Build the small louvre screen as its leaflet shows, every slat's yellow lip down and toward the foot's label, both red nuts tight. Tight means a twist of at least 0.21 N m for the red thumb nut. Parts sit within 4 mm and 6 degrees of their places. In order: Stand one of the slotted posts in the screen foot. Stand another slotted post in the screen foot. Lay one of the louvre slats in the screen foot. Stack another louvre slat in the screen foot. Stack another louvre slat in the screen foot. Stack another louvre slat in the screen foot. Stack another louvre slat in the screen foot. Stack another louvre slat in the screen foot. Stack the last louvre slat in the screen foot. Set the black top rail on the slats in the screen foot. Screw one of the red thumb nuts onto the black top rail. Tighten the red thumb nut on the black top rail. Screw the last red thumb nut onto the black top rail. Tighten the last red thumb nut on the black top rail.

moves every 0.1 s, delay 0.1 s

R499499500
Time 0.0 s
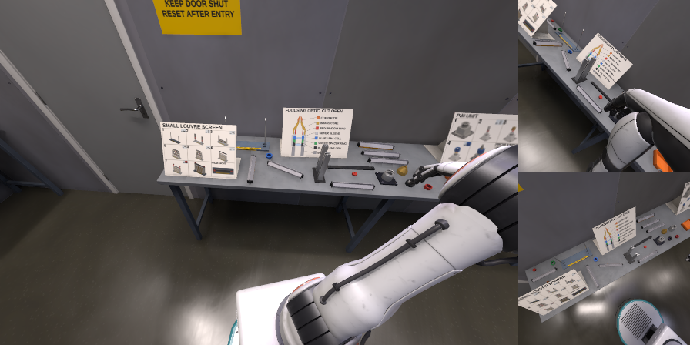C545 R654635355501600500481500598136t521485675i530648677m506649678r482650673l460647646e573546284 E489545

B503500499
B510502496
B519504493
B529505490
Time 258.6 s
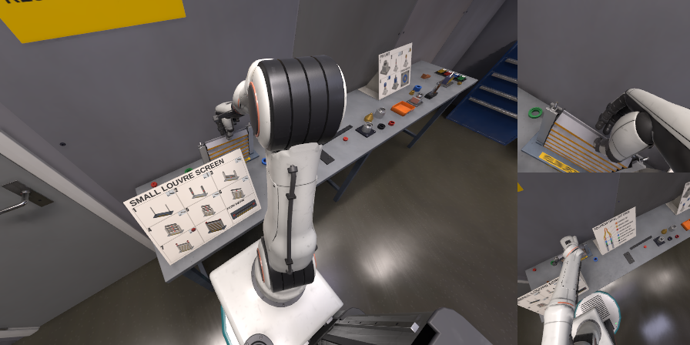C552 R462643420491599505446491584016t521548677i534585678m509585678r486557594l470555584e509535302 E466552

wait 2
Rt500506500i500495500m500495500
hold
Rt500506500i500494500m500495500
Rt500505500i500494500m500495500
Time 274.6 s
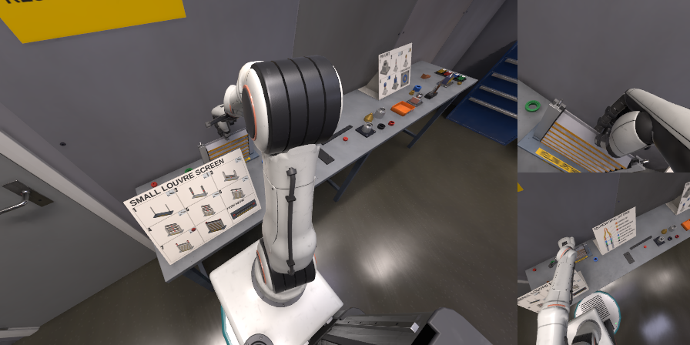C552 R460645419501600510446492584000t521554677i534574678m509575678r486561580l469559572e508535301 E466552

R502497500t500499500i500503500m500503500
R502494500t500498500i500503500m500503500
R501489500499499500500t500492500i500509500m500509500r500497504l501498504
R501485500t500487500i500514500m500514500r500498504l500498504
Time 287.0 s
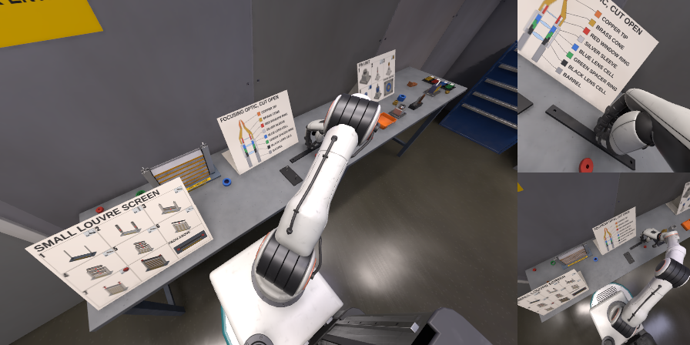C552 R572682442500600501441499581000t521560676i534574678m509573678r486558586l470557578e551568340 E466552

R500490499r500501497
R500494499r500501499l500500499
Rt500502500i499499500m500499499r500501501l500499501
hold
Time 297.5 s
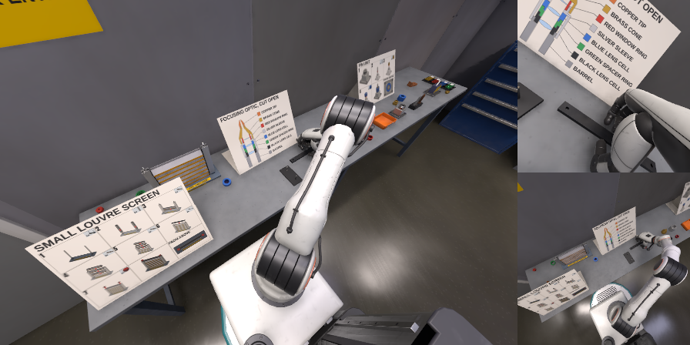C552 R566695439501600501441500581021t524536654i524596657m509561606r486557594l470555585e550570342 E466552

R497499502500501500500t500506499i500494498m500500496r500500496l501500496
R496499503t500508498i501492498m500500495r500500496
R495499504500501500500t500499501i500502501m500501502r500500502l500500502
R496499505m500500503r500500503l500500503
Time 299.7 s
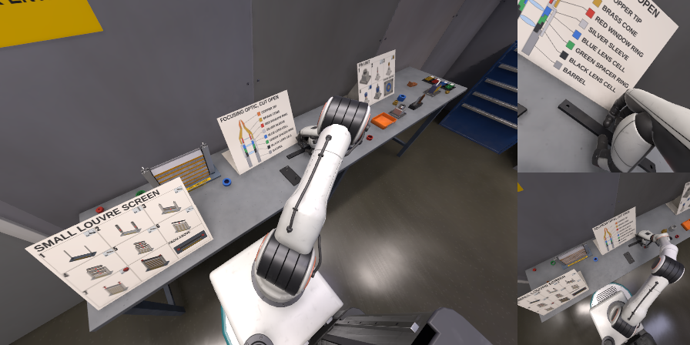C552 R565695445500600501446500584007t525546652i525587654m509561599r486557588l470556579e549572344 E466552

R507499504t500494502m500502505
R506499503t500499500i500501500m500501503r500500502l500500502
R505500502501501499500
R503501501
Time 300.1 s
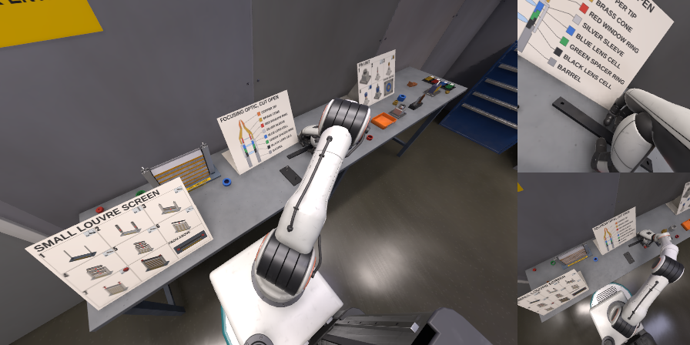C552 R568695447500600501448500585016t525540655i525593656m509562605r486557593l470555584e550574345 E466552

R500502499
R499501499500500500500
R500501499
hold
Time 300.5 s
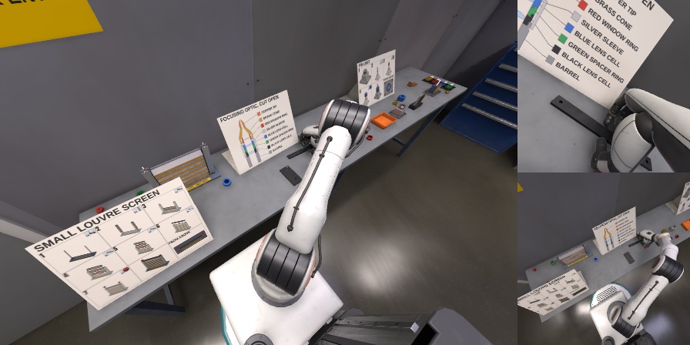C552 R569696447500600501448499586015t525541655i525592656m509562606r486557593l470555585e550574345 E466552

hold
Ri499500501
R501500500
R503500500i499500502
R504500501i499501502
hold
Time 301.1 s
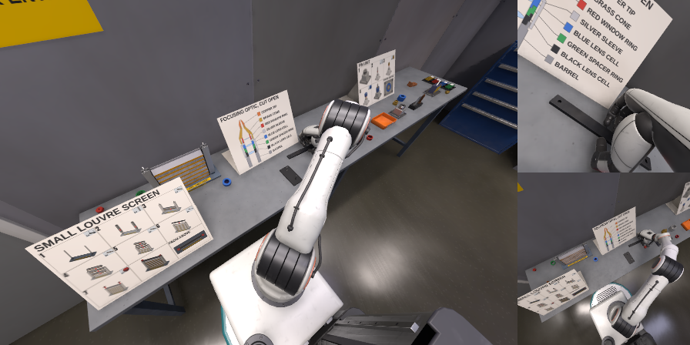C552 R570696447500600501448499586015t525541655i524591656m509562606r486557593l470555585e551575345 E466552

R501501500
hold
Ri499502501
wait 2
Rt500505500i501495500
hold
Ri501495500
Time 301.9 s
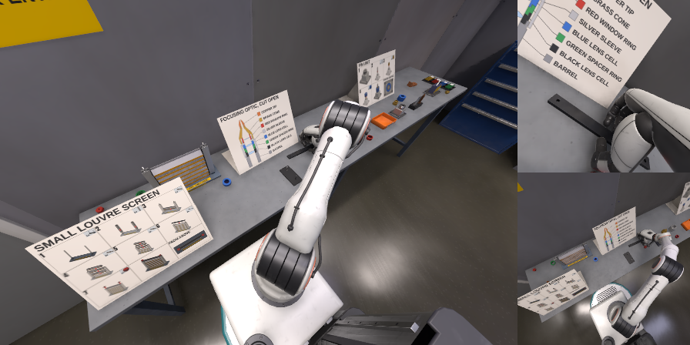C552 R570696448500600501448499586013t525542655i524591657m509562606r486557593l470555585e551575345 E466552

Rt500498500i500495500
Rt500499499i500499499m500500499
Rt500503498i500497498m500500496r500501497l501501497
Rt501507498i501496498m500499495r500500496l501501496
Rm500500495r500500496
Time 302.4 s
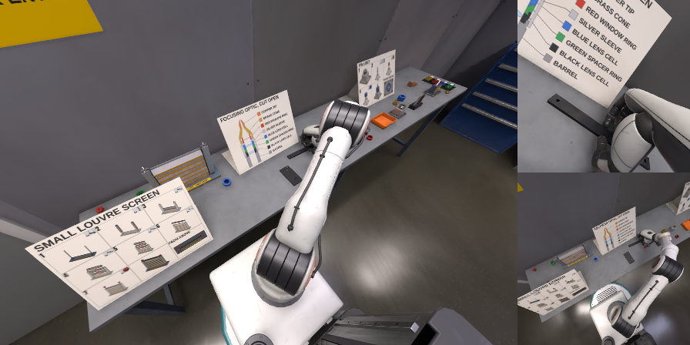C552 R570696448500600501448499586009t525544654i525586655m509562604r486557593l470556584e551575345 E466552

Rt501506499i501495499m500500495r499500496l501501496
Rt500506498m500500495r499500496
Ri500494498m500500496r500501496l500501497
Rm500500496r500501496l500501497
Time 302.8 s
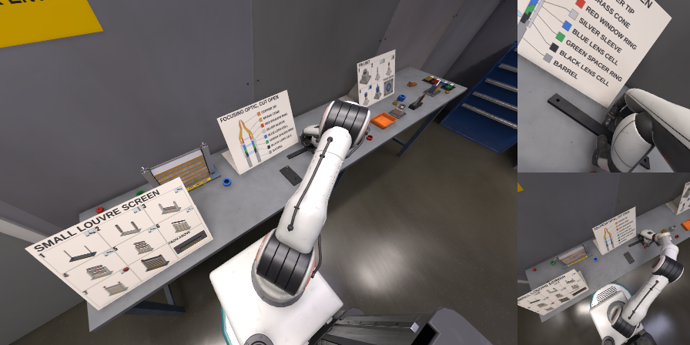C552 R570696448500600501448499586007t525545654i526586656m509561596r486557586l470557578e551575345 E466552

Ri501494498m500500496r500501496l500501497
hold
Rm500501497r500501497l500501497
hold
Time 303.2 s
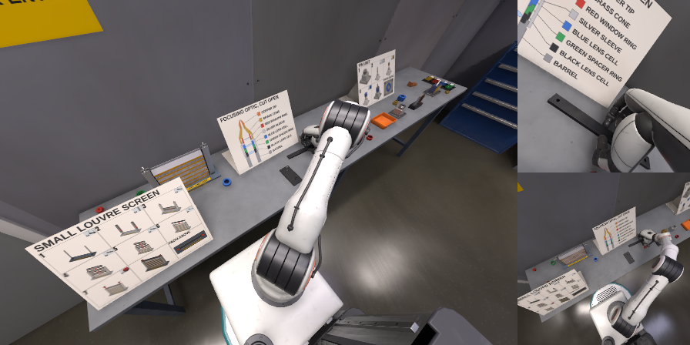C552 R570696448500600501448499586007t524545654i525585656m509561592r486558582l469558575e551575345 E466552

R500499498m500502498r499502498l500501498
R499497498
R499495499
R499493500
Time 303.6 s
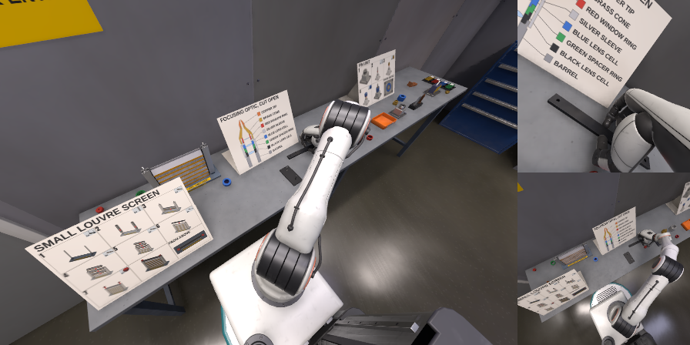C552 R570696447500600501448500586008t524545654i525585656m509564589r486560580l469560572e551575345 E466552

R500492500
R500492499
R500493498
R500494499
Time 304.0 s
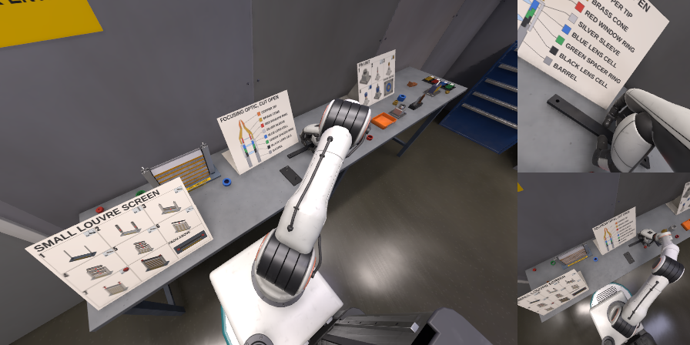C552 R570693447500600501448500586008t524545654i525585656m509564589r485560580l469560572e550573344 E466552

R500496499
hold
R500498499
hold
hold
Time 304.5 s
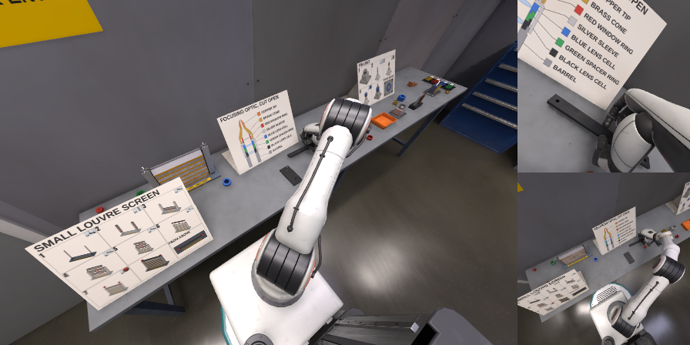C552 R570692447500600501448500586008t524545654i525585656m509564589r485560580l469560572e550573344 E466552

hold
R499496499
R498493498
R497490497
R496487496
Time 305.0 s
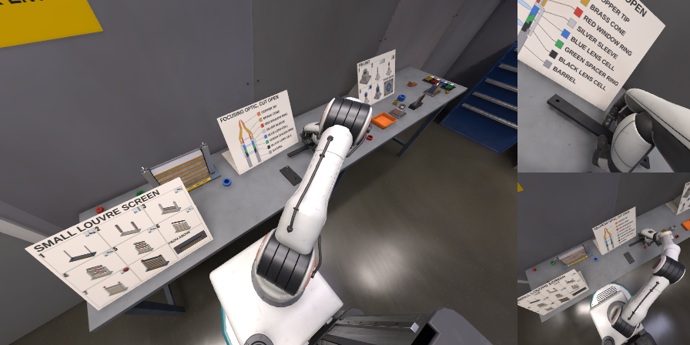C552 R570691447500600501448500586008t524545654i525585656m509564589r485560580l469560572e550572344 E466552

R493483496
R490480495
R488478493
R485477492
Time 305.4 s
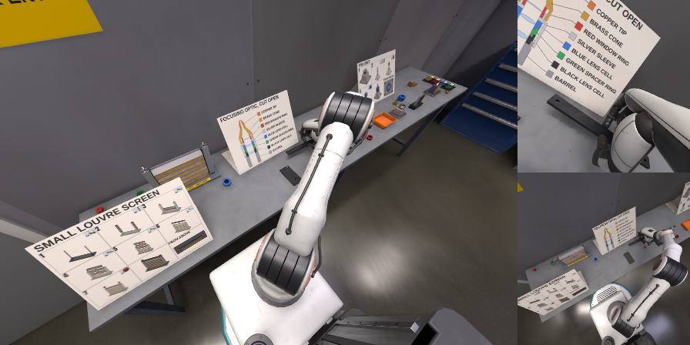C552 R566682445501600501448499586008t524545654i525585656m509564589r485560580l469560572e546565340 E466552

R479476490
R473476488
R468478487
R464479486499499500500
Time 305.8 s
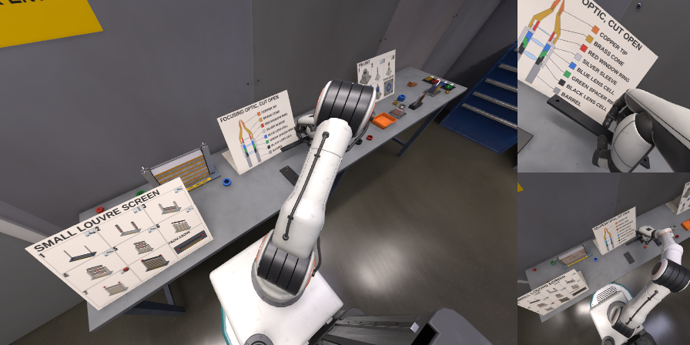C552 R557674441501600501449499586008t524545654i525585656m509564589r485560580l469560572e542558335 E466552

R463479485
R464479485499499501500
R464478486
R466479487
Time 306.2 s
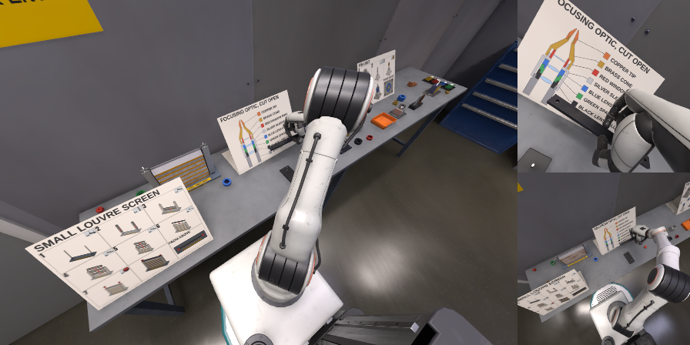C552 R539664434501600501448500585008t524545654i525585656m509564589r485560580l469560572e531546325 E466552

R466479487
R466480486500498500500
R466480485
R467480485
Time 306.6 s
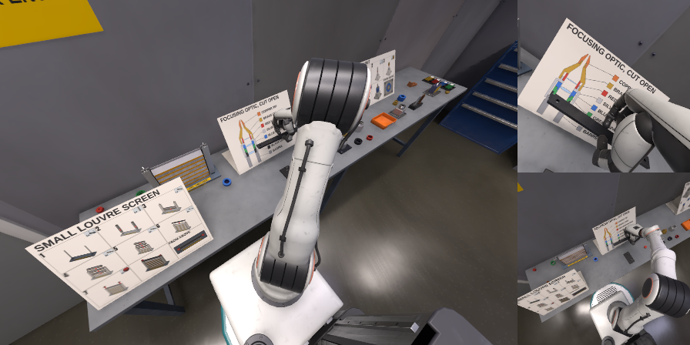C552 R526657429501600501446499584008t524545654i525585656m509564589r485560580l469560572e525542318 E466552

R467480486
R466482487499499501500
R465481486
R463479485
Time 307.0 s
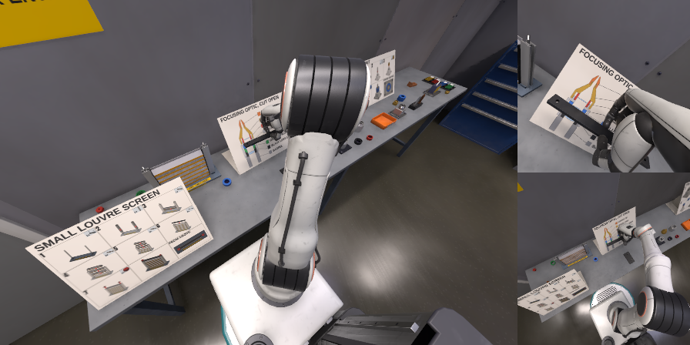C552 R509648423501600501446500584008t524545654i525585656m509564589r485560580l469560572e518536306 E466552

R465479484
R466480484
R466483485500499501500
R464487485
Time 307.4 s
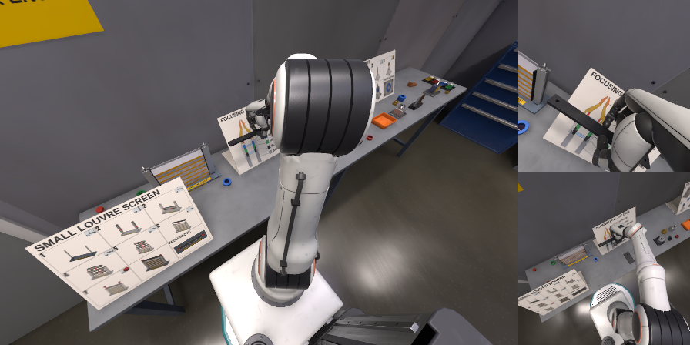C552 R493639416501600501445499584008t524545654i525585656m509564589r485560580l469560572e515533296 E466552

R463490485
R463493485
R462494485
R461496485499499501500
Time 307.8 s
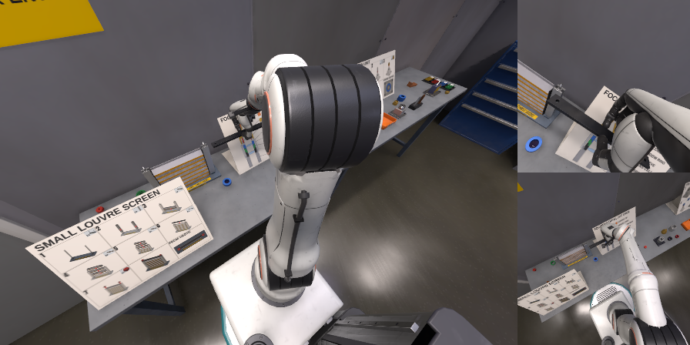C552 R479637411501600501445499584008t524545654i525585656m509564589r485560580l469560572e513532291 E466552

R461497486
R461498486
R461497485
R460497484
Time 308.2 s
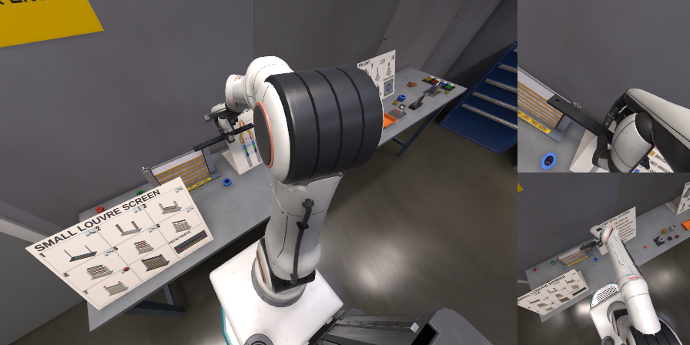C552 R461636404501600500445500583008t524545654i525585656m509564589r485560580l469560572e512532288 E466552

R460496485
R460496486
R462498485
R463500483
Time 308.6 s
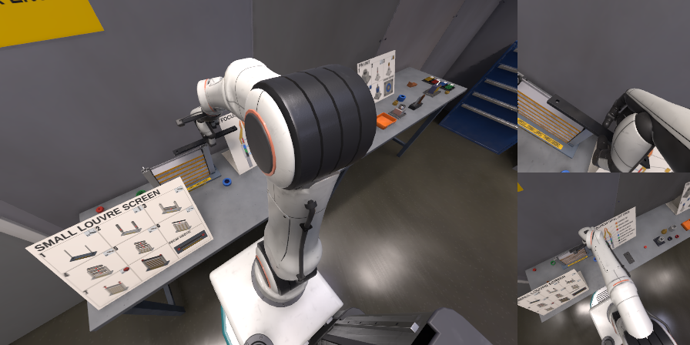C552 R441635397501600500445500583008t524545654i525585656m509564589r485560580l469560572e509532288 E466552

R464501483
R464501484
R468502486
R470502488
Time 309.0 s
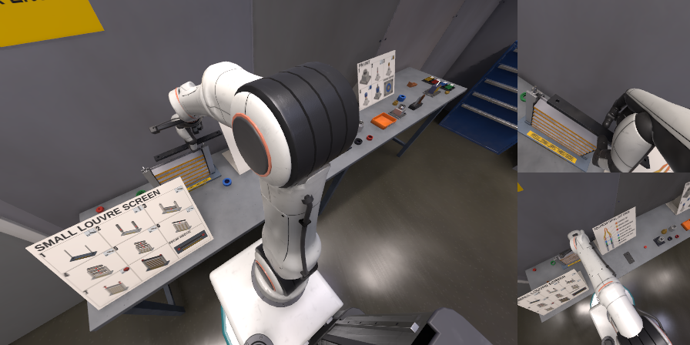C552 R427636391501600501445500583008t524545654i525585656m509564589r485560580l469560572e507532289 E466552

R475503489
R480503491
R485502493
R487502494
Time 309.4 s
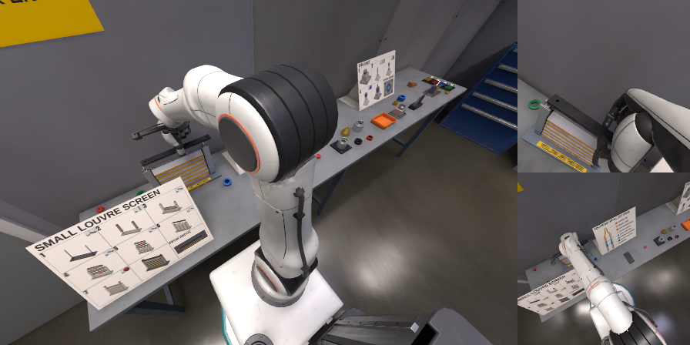C552 R416638387501600500445500583008t524545654i525585656m509564589r485560580l469560572e503533291 E466552

R492501496
R496500497
hold
R501499499
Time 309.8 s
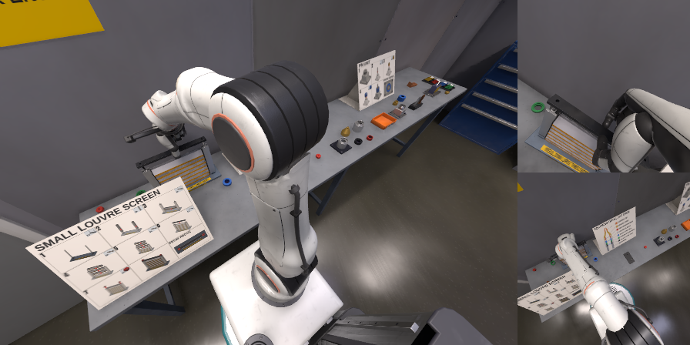C552 R413639385500600500445500583008t524545654i525585656m509564589r485560580l469560572e502533292 E466552

hold
Rt501506498r500501499
hold
hold
hold
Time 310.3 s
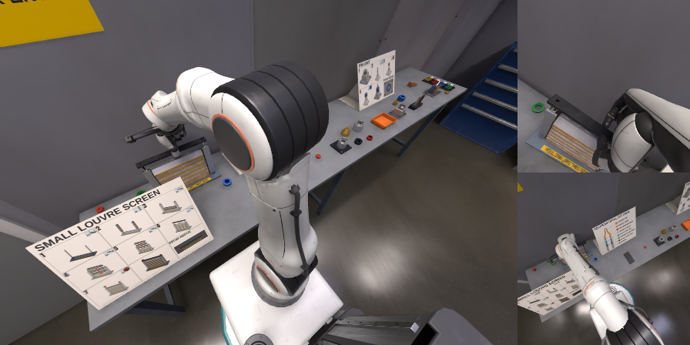C552 R413639385500600500444500583008t524545654i525585656m509564589r486561579l469560572e502533292 E466552

hold
R503499500
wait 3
R501500500
R501500500501500499500
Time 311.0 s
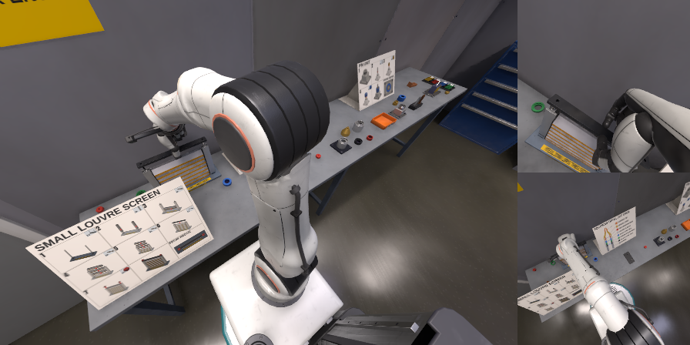C552 R413639385500600500444500583008t524545654i525585656m509564589r486561579l469560572e502533292 E466552

R501501500
R501500499500500500500
R501500499
hold
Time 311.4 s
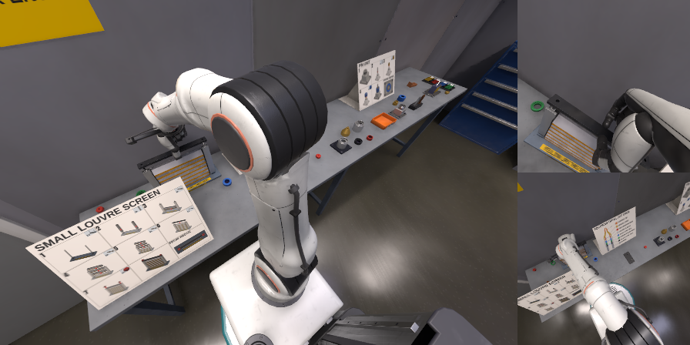C552 R413640385501600501445500583008t524545654i525585656m509564589r486561579l469560572e501533292 E466552

hold
hold
R501499499
R501500499
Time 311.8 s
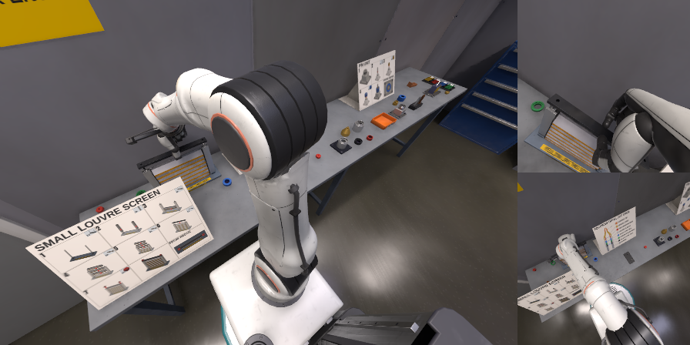C552 R413640386501600501445500583008t524545654i525585656m509564589r486561579l469560572e501534292 E466552

hold
R501500500
R501501500
hold
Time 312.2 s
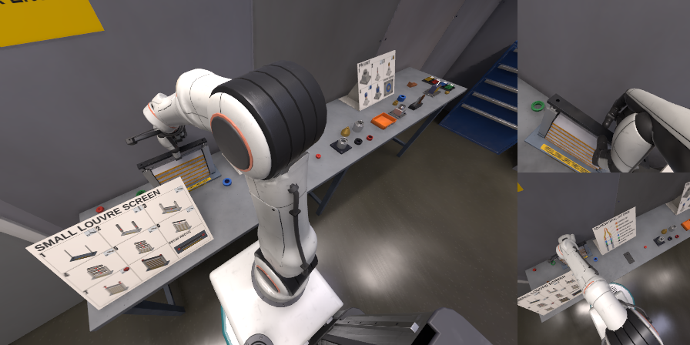C552 R413640385501600501445500583008t524545654i525585656m509564589r486561579l469560572e501534292 E466552

R501500499
hold
hold
hold
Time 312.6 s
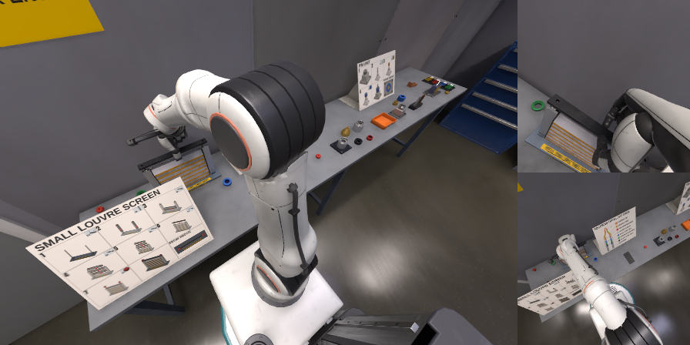C552 R413641385501600501445500583008t524545654i525585656m509564589r486561579l469560572e501534293 E466552

R501499500
R501500500
R501500500
R501500500
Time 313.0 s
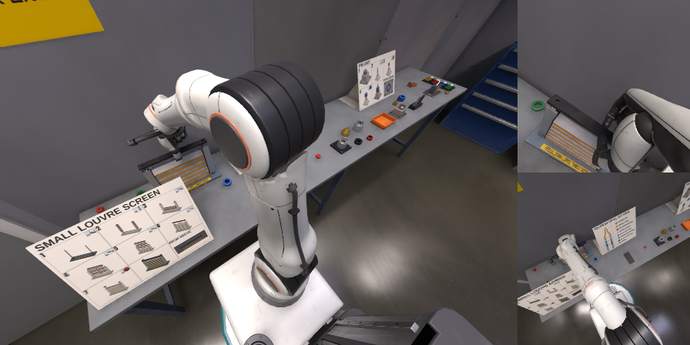C552 R413641386501600501445500583008t524545654i525585656m509564589r486561579l469560572e501534293 E466552

R501500499
R502501499
hold
hold
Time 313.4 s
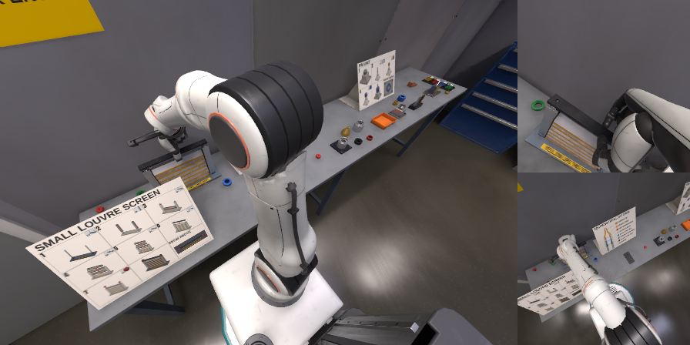C552 R413642385501600501445500583008t524545654i525585656m509564589r486561579l469560572e501534293 E466552

hold
hold
R501499499
R500501499
R500502499
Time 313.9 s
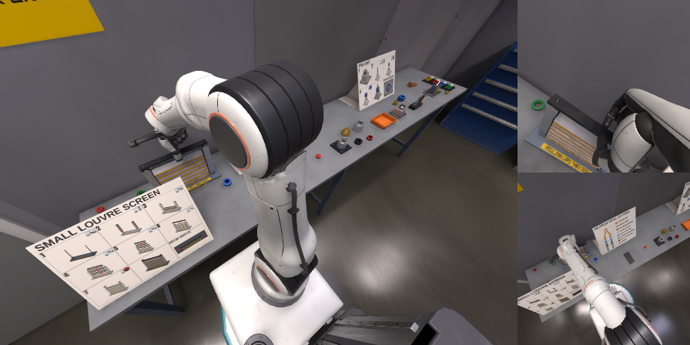C552 R413643385501600501445500583008t524545654i525585656m509564589r486561579l469560572e501534293 E466552

R501503499
R501503499
R502503499
R502505499
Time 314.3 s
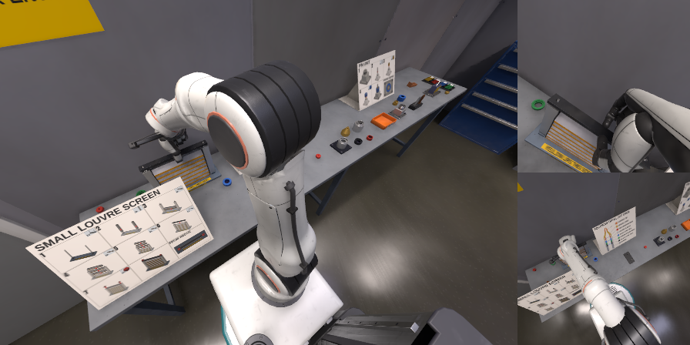C552 R413644385501600501445499583008t524545654i525585656m509564589r486561579l469560572e500534293 E466552

R502506499
R502507499t501505499i501494497
R501508499
hold
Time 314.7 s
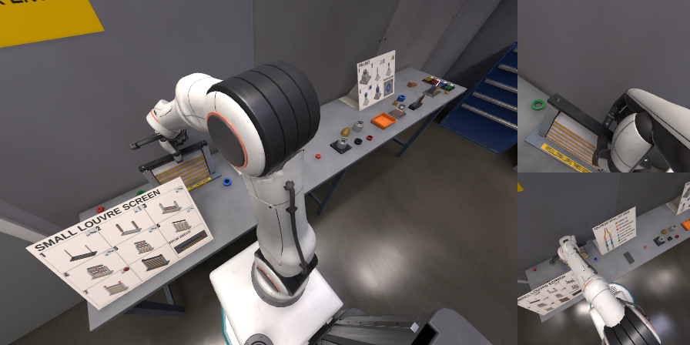C552 R413645386500600501445499583008t525545654i525585655m509564589r486561579l469560572e500534294 E466552

R501506499
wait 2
R501504499
R502503499
R502502499
R502502499
R503502499
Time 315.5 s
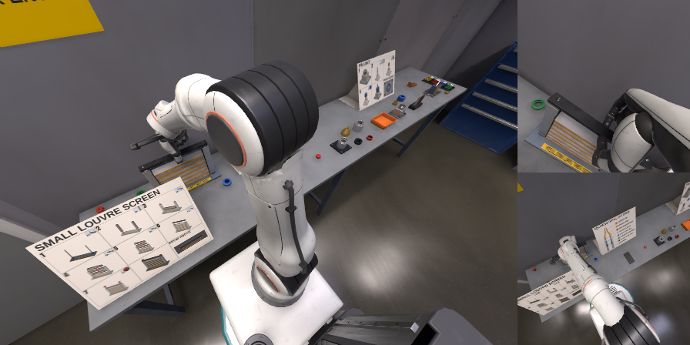C552 R413645385500600501445499583008t525545654i526585655m509564589r486561579l469560572e500534294 E466552

hold
hold
hold
hold
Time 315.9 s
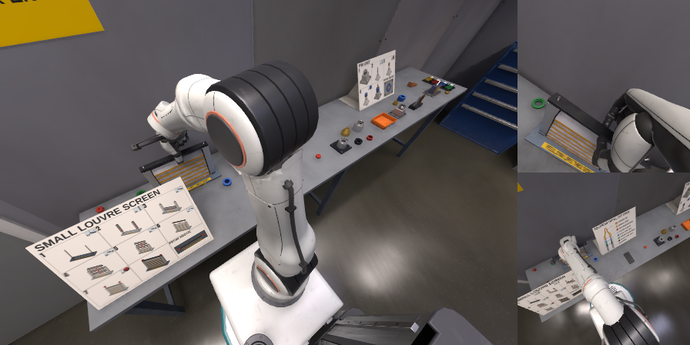C552 R413646385501600501445500583008t525545655i525585655m509564589r486561579l469560572e500534294 E466552

R502499500
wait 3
Rt502507497i501495498
R502500499
hold
R502501499
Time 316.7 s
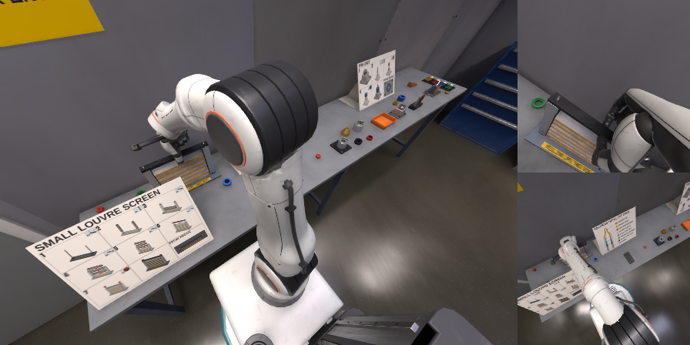C552 R414646385501600501444500583008t525545655i525585655m509564589r486561579l469560572e500534294 E466552

R501501499
R501501499
hold
hold
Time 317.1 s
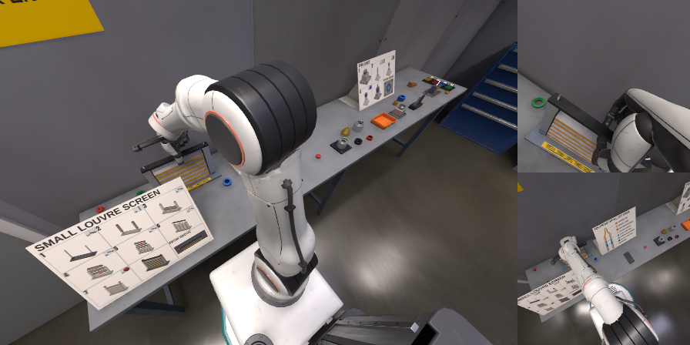C552 R414647385501600501444500583008t525545655i525586655m509564589r486561579l469560572e499534294 E466552

hold
R501500499t500503499i500497499
Rt500499500i500499500
Ri500501500
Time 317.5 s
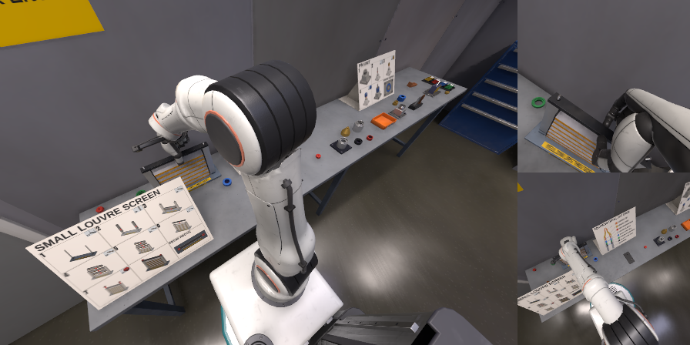C552 R413647385501600501444500583009t525544655i525586655m509564589r486561579l469560572e499534294 E466552

Rt500499500i500502500
Rt501498500i500502500
Rt501497500i500503500
Rt499492500i499509500m500499506r500500504l501497503
Rt498492500i498509500m500498510r500498505l500498504
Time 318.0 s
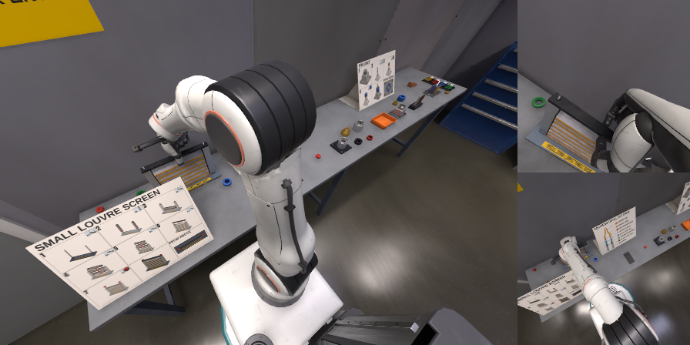C552 R413647385501600501445500583016t525540655i525592656m509563591r486560580l469559573e499534294 E466552

Rm500498511r500497510l501498508
Rt499498500i499502501m499500508l501499505
Rm499500506r500500505
Rr500500503l500500502
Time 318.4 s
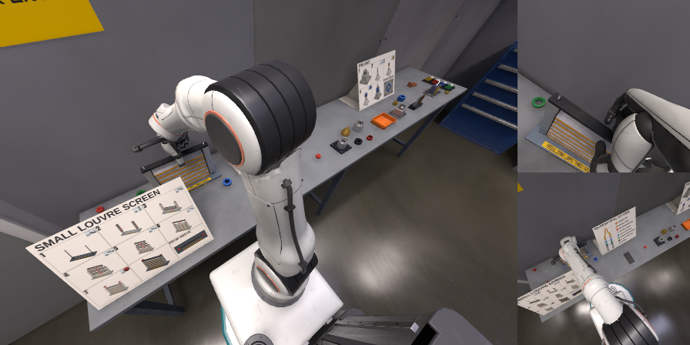C552 R413647385501600501445500583024t524534655i524598656m509562602r486557590l469556580e499534294 E466552

Rm500500502r500500503l500500502
Rl500500502
R501498500r500500502l501500502
R501496500
R502492501l501499502
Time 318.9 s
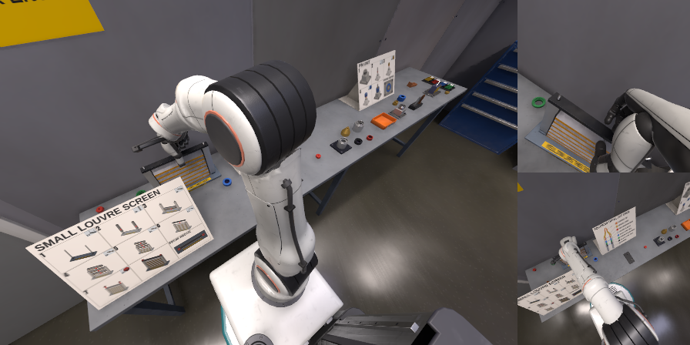C552 R413647385501600501445500583024t524534655i524598657m509562605r486557593l469556583e499534294 E466552

R502487501
R504484501
R508481501
R513480502
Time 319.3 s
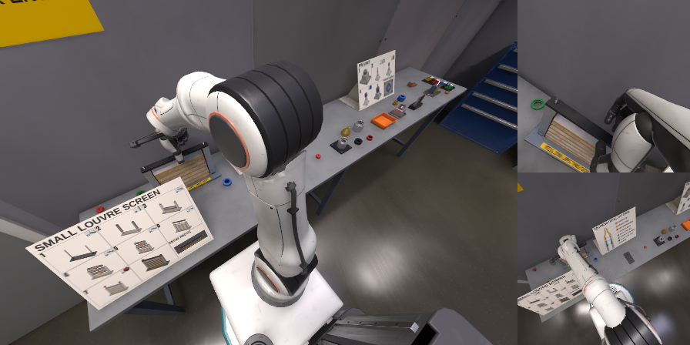C552 R414642386501600501445500583024t524534655i524598657m509562605r486557594l470555585e501534293 E466552

R517482502500499500500
R517486501
R515489500
R511492499
